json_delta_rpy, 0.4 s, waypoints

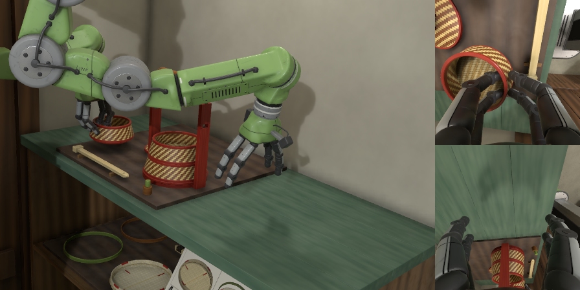R 427 -391 930, 2 21 -98, -100 9 0, 126, tips 18 -74 147, 18 74 147, -18 74 147, -18 -74 147. L 379 171 883, 11 0 -99, -99 0 -11, 3, tips 18 8 146, 18 -11 147, -18 -10 146, -18 8 146. Base. Camera -482 -1199 1405, 67 67 -33, 73 -68 8

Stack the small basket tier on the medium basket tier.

{"right": {"position": {"x": 0.0, "y": -0.2, "z": 0.0}, "index": {"index_x": 0.0, "index_y": -0.1, "index_z": 0.0}}, "left": {"position": {"x": -0.2, "y": 0.6, "z": 29.9}, "rotation": {"roll": 0.0, "pitch": 0.1, "yaw": 0.0}, "grip": 0.00, "thumb": {"thumb_x": 0.0, "thumb_y": -7.5, "thumb_z": -3.5}, "index": {"index_x": 0.0, "index_y": 11.5, "index_z": -5.0}, "middle": {"middle_x": 0.0, "middle_y": 13.5, "middle_z": -6.0}, "ring": {"ring_x": 0.0, "ring_y": -11.5, "ring_z": -5.0}}, "base": {"forward": 0.1, "left": -0.1, "turn_left": 0.0}}
